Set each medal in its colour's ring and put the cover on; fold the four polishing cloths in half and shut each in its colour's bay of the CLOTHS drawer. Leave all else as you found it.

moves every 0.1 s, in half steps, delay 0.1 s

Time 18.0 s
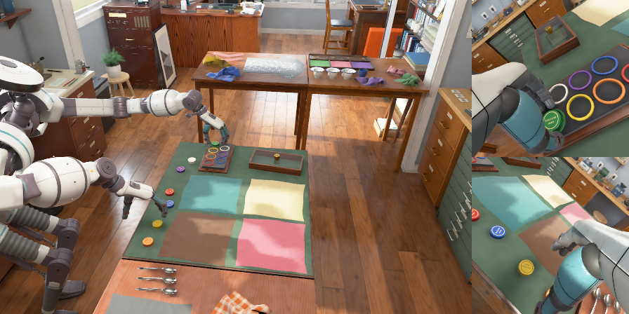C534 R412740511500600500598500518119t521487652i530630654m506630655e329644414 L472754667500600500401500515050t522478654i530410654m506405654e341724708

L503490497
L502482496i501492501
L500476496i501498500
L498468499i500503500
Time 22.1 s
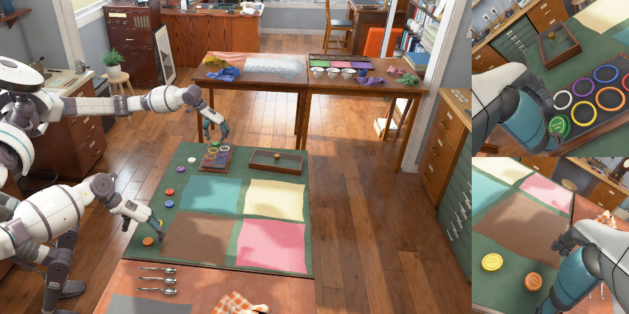C534 R414746494499599510598503479119t521487652i530630654m506630655e316686403 L472747667500600500401500515051t522478654i530407655m506406654e342722708

R507506532e531536510
R507504527499500502500e532532512
R506502529e534526513
R507502532499498502500e537522515
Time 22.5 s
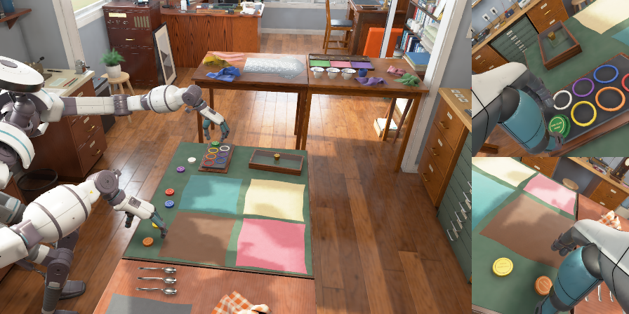C534 R415747500499599511598503478119t521487652i530630654m506630655e322693405 L472747667500600500401500515051t522478654i530407655m506406654e342721708

R507498532e538518517
R507498532497498501500e538518517
R506496531e536514517
R507496532498498499500e535512516
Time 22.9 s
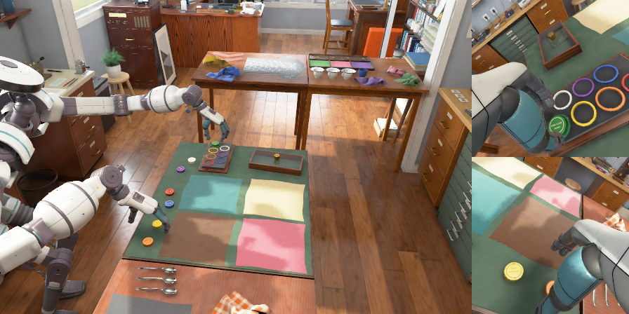C534 R417747507498600510598504479119t521487652i530630654m506630655e330697408 L472747667500600500401500515051t522478654i530407655m506406654e342721708

R508494530496496498500e535506516
R507494527496496500500e535502516
R505492527496498500500e536504518
R504492524496498500500e532502517
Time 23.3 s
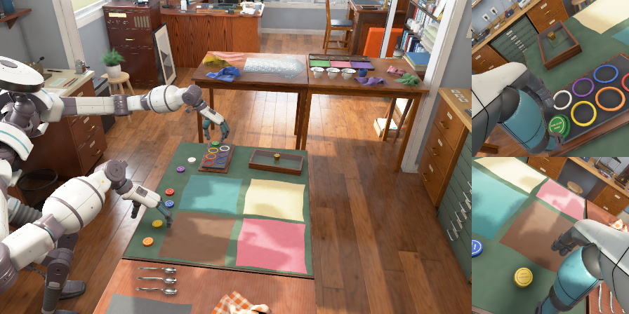C534 R418746513498600507598503481119t521487652i530630654m506630655e337699412 L472747667500600500401500515051t522478654i530407655m506406654e342721708

R505492522496498498500e528498515
R506492520496498498500e525494512
R504492520496498498500e524494511
R503492517496498498500e521498512
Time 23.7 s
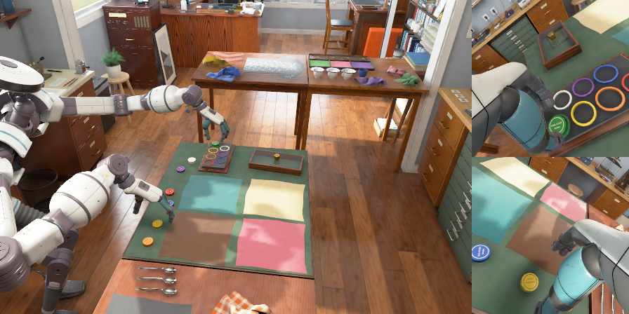C534 R419745517499600504598502482119t521487652i530630654m506630655e344699415 L472747667500600500401500515051t522478654i530407655m506406654e342721708

R504494515496498500500e520496509
R503494512496498500500e518494508
R504494511496498498500e516494509
R502494510e512496508
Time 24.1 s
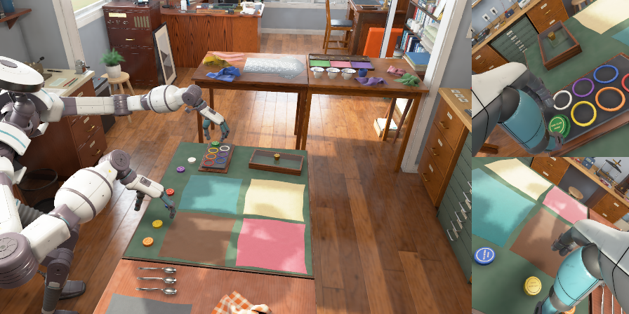C534 R420743521499600502599501484119t521487652i530630654m506630655e348697418 L472747667500600500401500515051t522478654i530407655m506406654e342721708

R501496507e507498503
R500498504498500499500e507498503
hold
hold
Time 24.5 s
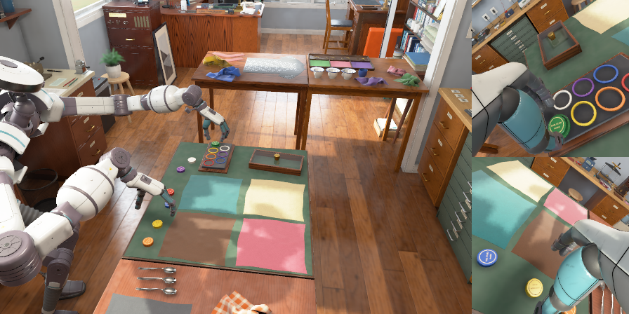C534 R421742522500600500599500484119t521487652i530630654m506630655e350697419 L472747667500600500401500515051t522478654i530407655m506406654e342721708

R500500500
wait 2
R500502500t500502501i500498501m500498500 L498492505
R500504500t500505501i500494501m500494500 L494482513
R500506500t500509501i500491501m500491500 L487470523
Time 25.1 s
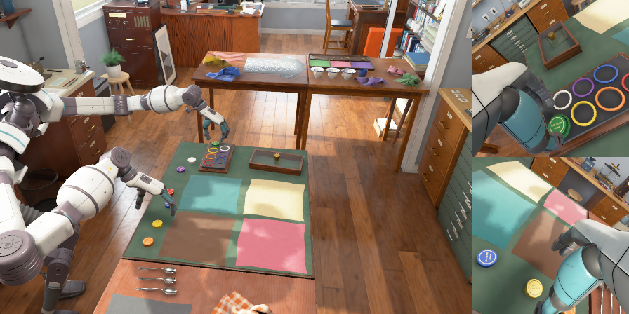C534 R421742522500600500599500484119t521487652i530629654m506630654e350697419 L472747667500600500401500515051t522478654i530407655m506406654e342721708

R502508501t500510501i500490500m500489500 L482464529t500501500i500498500m500499500
R501510503t500511500i500491500m500489500 L472462542t500502500m500498500
R501514503t500510500i500490500m500489500 L460466554502500501500i500498500
R499514502t500511500i500490500m500489500 L451476568
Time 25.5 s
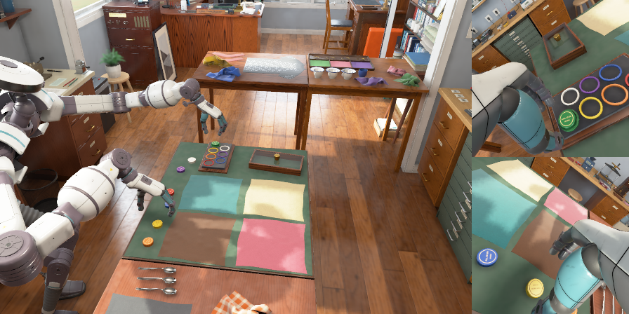C534 R421744522500600500599500484098t522499653i530617655m506618654e351697419 L468740673500600500401500515052t522478654i530406655m506405654e339718712

R499514502t500511500i500489500m500489500 L448486575
R502514501t500511500i500489500m500489500 L446494579e438488544
R503516499t500510500i500489500m500489500 L444496578e436486543
R501516498t500508500i500496500m500495500 L443494577e435486541
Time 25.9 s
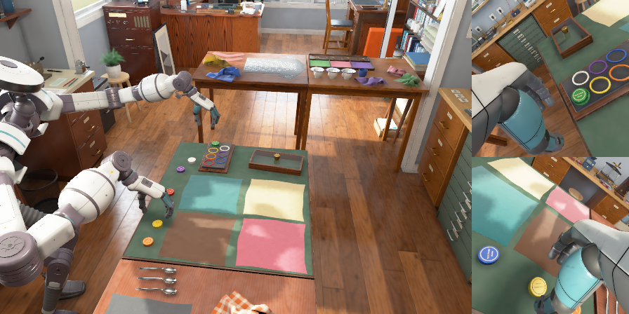C534 R421747523500600500599500484071t522512653i530603655m506604654e351699419 L457737688500600501401500515054t522479654i530405655m506404654e327716721

R500516500t500502500i500496500m500496500 L442496574e434488538
R499514502t500502500 L445498572
R497514501t500504499i500494499m500497499 L452498566
R498510499t499500500i500499500m500499500 L460498559
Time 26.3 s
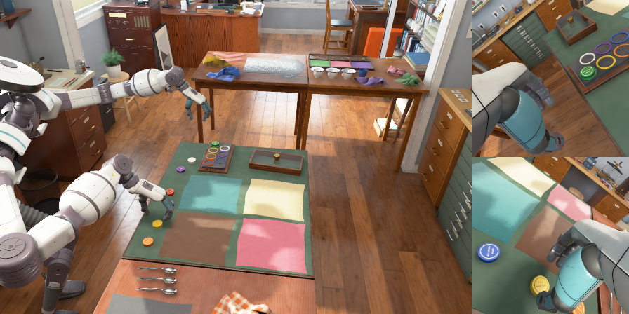C534 R421750523500600500599500484058t522518653i530597655m506597655e350700419 L445736704500600501401500515054t522479654i530405655m506404654e313714729

R499510497t500501500 L464496550
R501510498t500499500 L467496542
R501508498i500501500 L471498535
R502506501 L479498526
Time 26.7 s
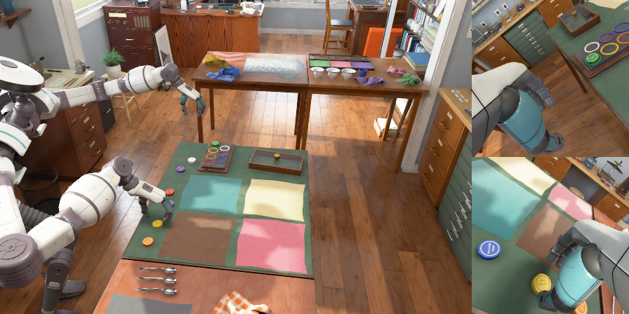C534 R421752522500600500599500484056t521520653i530595655m506596654e350700419 L438735715500600501401500515054t522479654i530405655m506404654e304712733

R502504501 L488500517
L496500509
hold
hold
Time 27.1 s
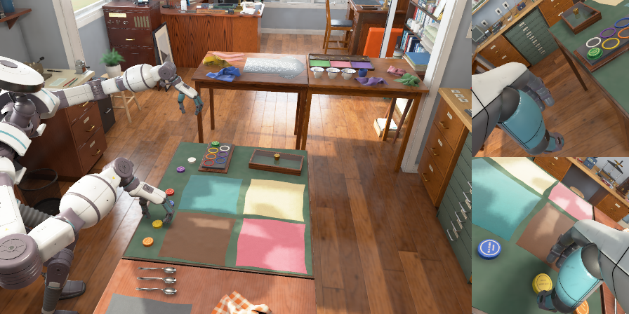C534 R421753522500600500599500484056t521520653i530596655m506596654e350701419 L434735719500600501401500515054t522479654i530405655m506404654e301711735

hold
R498510499500498500500
R496522498
R496530498
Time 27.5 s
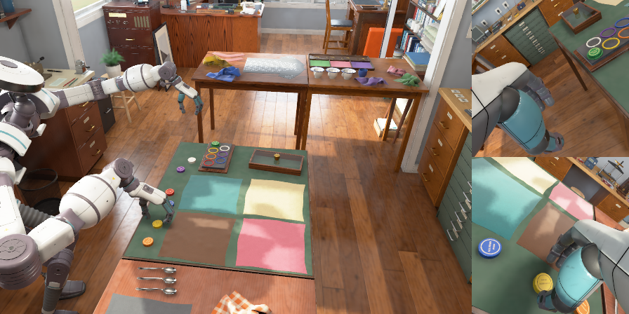C534 R421755522500600500599500485056t521520653i530596655m506596654e350701419 L435735719500600501401500515054t522479654i530405655m506404654e301711735

R499528497
R498522499
R500512500
hold
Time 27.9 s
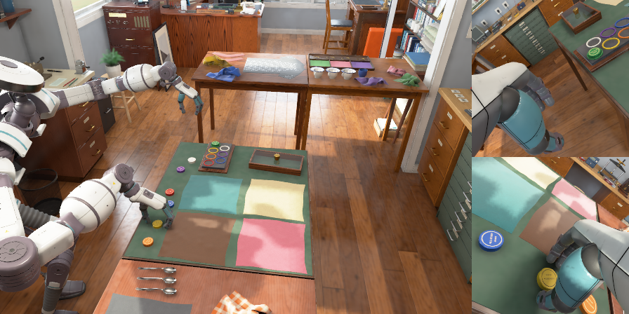C534 R421760522500600500599500485056t521520653i530596655m506596654e349703419 L435735719500600501401500515054t522479654i530405655m506404654e301711735

R500502500
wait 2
Rt500502500i500498500m500498500
Rt500505500i500495500m500495500
Ri500495500m500495500
Rt500504500i500495500m500495500
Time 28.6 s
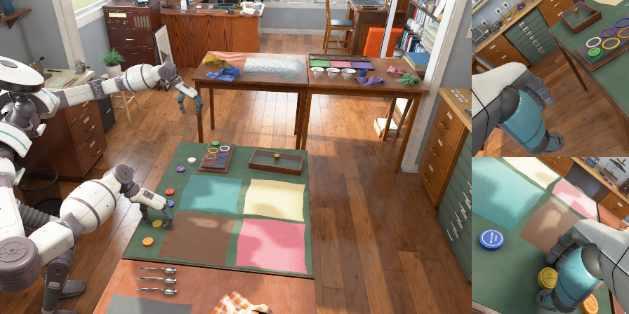C534 R421760522500600500599500485052t521521653i530594655m506594654e349703419 L435735719500600501401500515054t522479654i530405655m506404654e301711735

Rt500504500i500495500m500495500
Ri500495500m500495500
Rt500503500i500495500m500495500
Rt500504500i500495500m500495500
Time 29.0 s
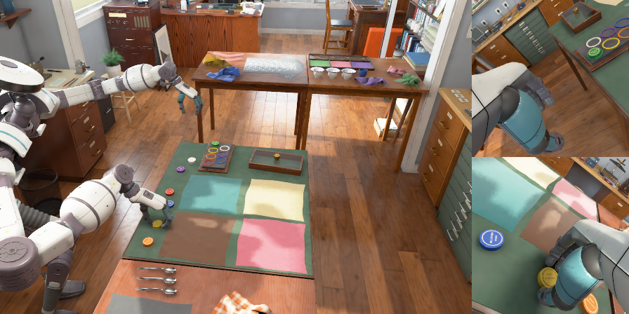C534 R421760522500600500599500485041t522526653i530588655m506588654e349703419 L435735719500600501401500515054t522479654i530405655m506404654e301711735

Ri500495500m500495500
Rt500504500i500495500m500495500
Rt500499500i500499500m500495500
Rt499500500i500498500m500499500
